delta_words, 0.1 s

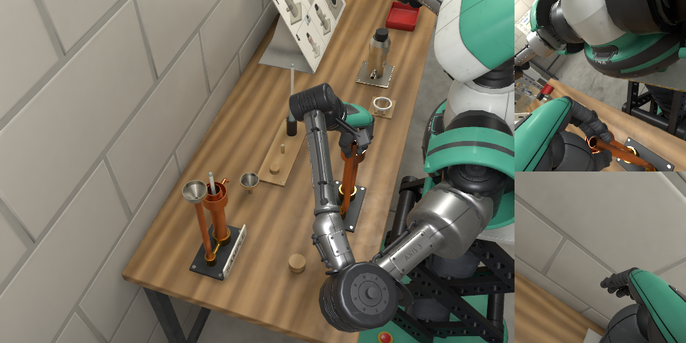R 13 638 1132, 0 100 0, -94 0 35, 96, tips 15 -12 123, 21 106 124, 4 106 125, -13 107 122, -28 104 102. L 165 760 696, 3 100 3, -77 5 -64, 6, tips 14 -35 124, 24 -55 125, 6 -57 125, -10 -43 56, -22 -42 51. Camera 1009, -4 76 65, 100 5 0

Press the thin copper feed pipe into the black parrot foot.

R right 0 L left 1 away 1 close 6t500489497i498505499m500506497r500500500l500500500
